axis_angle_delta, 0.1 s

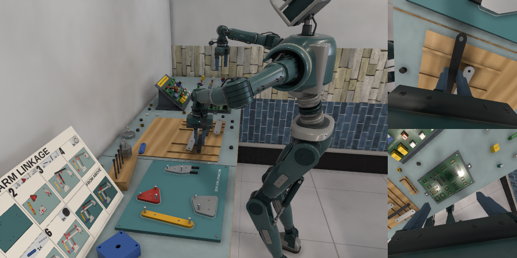R 537 -266 240, 0 0 -100, 0 -100 0, 110. L 351 359 58, 1 0 -100, 91 42 1, 19. Base. Camera -199 1373 652, 45 -79 -42, -87 -49 -1

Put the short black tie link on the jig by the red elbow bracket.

right position: 0.0 0.0 0.0
left position: -1.0 4.0 1.0; rotation: 0.00 0.00 1.00 9.3; gripper: 1.2
base: 0.0 0.0 0.0
